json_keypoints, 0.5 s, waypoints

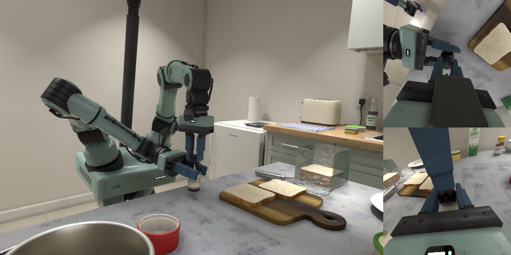R 444 -40 77, 94 30 -17, 30 -95 0, 41. L 431 -45 125, 0 -1 -100, 90 43 0, 23. Camera 1055 -567 341, -77 62 -16, 63 78 3
{"right": {"points": [331.5, -75.7, 98.2, 435.0, -11.0, 77.3, 453.4, -69.5, 77.4]}, "left": {"points": [431.4, -44.0, 244.7, 450.3, -35.7, 124.6, 411.9, -54.0, 124.8]}}

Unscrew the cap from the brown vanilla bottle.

{"right": {"points": [331.6, -75.9, 98.8, 436.5, -15.8, 77.7, 452.1, -65.2, 77.7]}, "left": {"points": [431.7, -43.2, 253.8, 440.8, -39.3, 133.8, 422.9, -48.3, 133.8]}}
